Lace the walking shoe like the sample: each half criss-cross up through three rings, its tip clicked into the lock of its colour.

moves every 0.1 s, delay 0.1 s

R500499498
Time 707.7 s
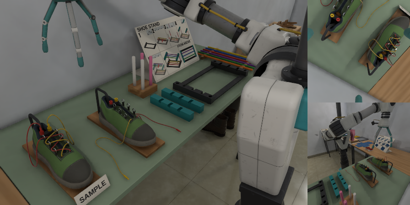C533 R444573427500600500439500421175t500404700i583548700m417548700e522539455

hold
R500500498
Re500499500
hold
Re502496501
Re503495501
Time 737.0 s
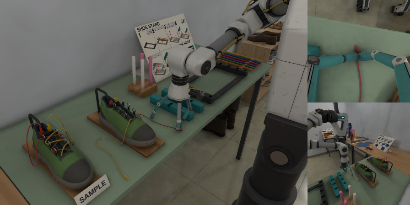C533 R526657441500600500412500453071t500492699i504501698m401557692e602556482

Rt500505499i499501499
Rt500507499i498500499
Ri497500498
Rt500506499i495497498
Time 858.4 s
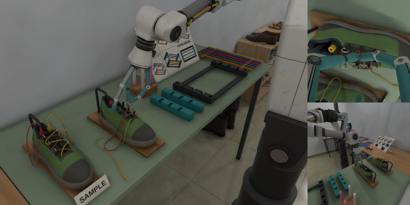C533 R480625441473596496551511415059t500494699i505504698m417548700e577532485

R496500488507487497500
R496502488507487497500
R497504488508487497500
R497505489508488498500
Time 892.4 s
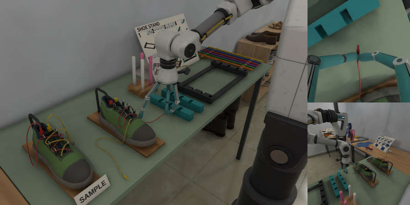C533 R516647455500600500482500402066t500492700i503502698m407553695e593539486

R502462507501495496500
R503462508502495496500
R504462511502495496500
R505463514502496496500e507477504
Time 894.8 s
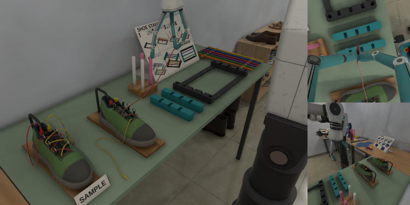C533 R524589480514599509505508400066t500492700i503502698m407553695e603510489

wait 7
R502497499
R504496501
R505494502
R505494503
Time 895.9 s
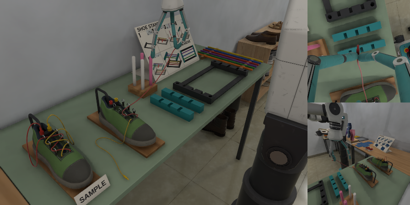C533 R524588481514599509505508400066t500492700i503502698m407553695e603510489

R505494503
R505494503
R505495502
R504495501
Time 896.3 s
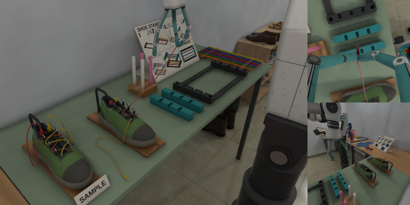C533 R526587482514599509505508400066t500492700i503502698m407553695e605510489

hold
R501497499
hold
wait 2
R496501495500502501500
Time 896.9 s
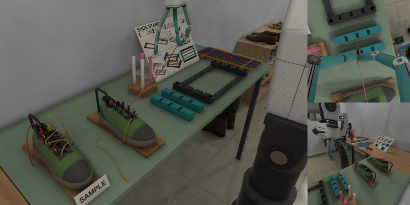C533 R527586483514599509505508400066t500492700i503502698m407553695e606510489

R490504492500505502500
R482507487499509503500
R476510483499512503500
R472511481498513504500
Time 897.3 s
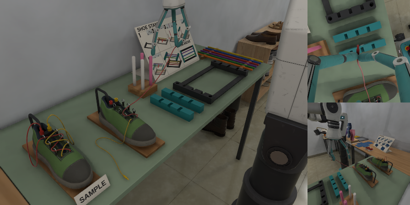C533 R524587481513599508500508400066t500492700i503502698m407553695e604510489

R471512480498514504500
R470511480498515505500e480503500
R470512479498515505500
R470512479499515505500
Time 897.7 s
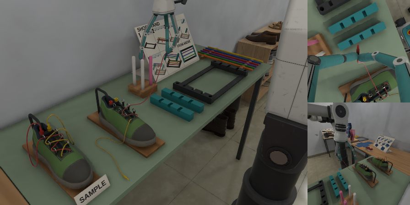C533 R514592475510599504483506402066t500492700i503502698m407553695e596512489

R472514480499515504500
R475514482499516504500
R479514484500516503500
R482514486500517503500
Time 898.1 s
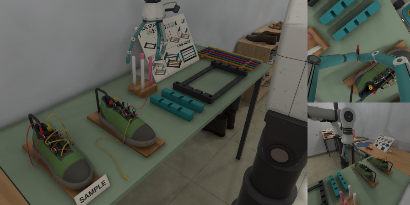C533 R504596468506600501466503406066t500492700i503502698m407553695e588514489

R483514486500517502500
R482515487500517502500
R482516488500517502500e484507497
R482516488500517502500
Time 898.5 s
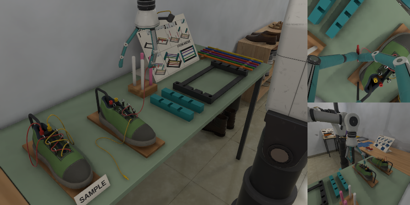C533 R498602464503600500448502415066t500492700i503502698m407553695e582517488

R483516487501518502500
R482515487501518502500
R483515486501517502500
R485513488500514502500
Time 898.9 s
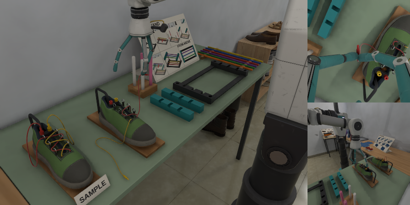C533 R491607460502600500431501427066t500492700i503502698m407553695e576519486

R489509490500511502500
R493505493
R497501496500503501500
hold
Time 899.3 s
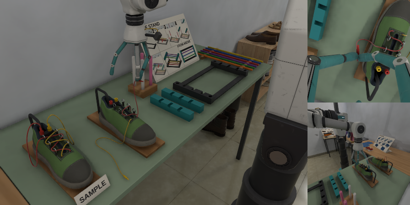C533 R487612457500600500422500438066t500492700i503502698m407553695e572522485

hold
hold
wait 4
R500499498500504499500
R499500497500508499500
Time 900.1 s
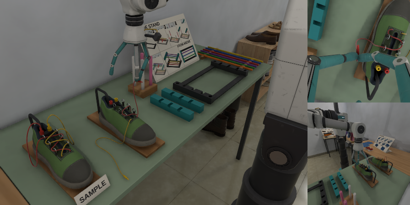C533 R486612457499600500421500438066t500492700i503502697m407553695e572522485

R498500495500514500500
R498500494501518500500
R498500494501520500500
R497500494500521500500
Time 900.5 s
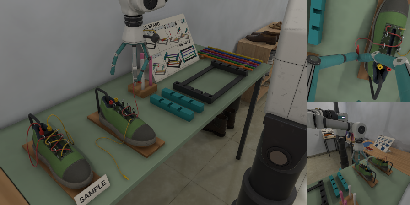C533 R486612456500600500414500450065t500492700i501501697m407553695e571523485

R496501494500522500500i502501502e498501499
R500499499500499500500
R502498500
Rt500503499i501499500
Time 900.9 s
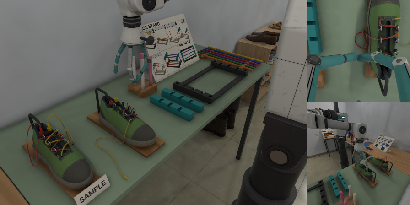C533 R485612455500600500405500468065t500493700i502503698m407553695e570523484

hold
hold
hold
hold
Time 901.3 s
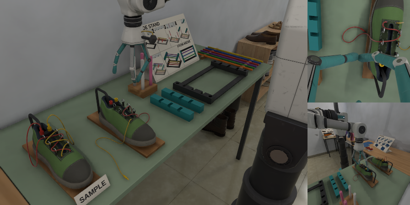C533 R485612455500600500408500460065t500493700i503503698m407553695e570523485

hold
hold
hold
hold
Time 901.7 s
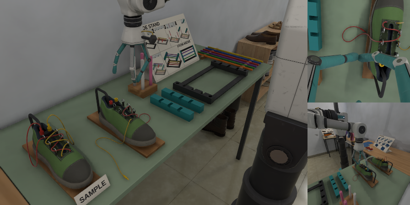C533 R485612455500600500408500460065t500493700i503503698m407553695e570523485

hold
hold
hold
hold
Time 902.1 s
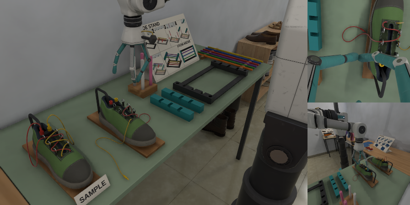C533 R485612455500600500408500460065t500493700i503503698m407553695e570523485

hold
hold
hold
hold
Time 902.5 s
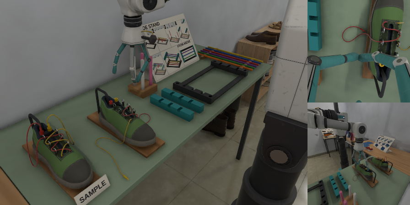C533 R485612455500600500409500460065t500493700i503503698m407553695e570523485

hold
hold
hold
hold
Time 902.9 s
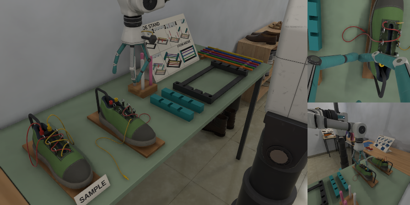C533 R485612455500600500409500460065t500493700i503503698m407553695e570523485

hold
hold
hold
hold
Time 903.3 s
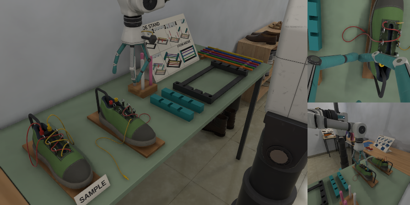C533 R485612455500600500409500460065t500493700i503503698m407553695e570523485

hold
Rt500495500i507503501
hold
Rt500495500i507503501
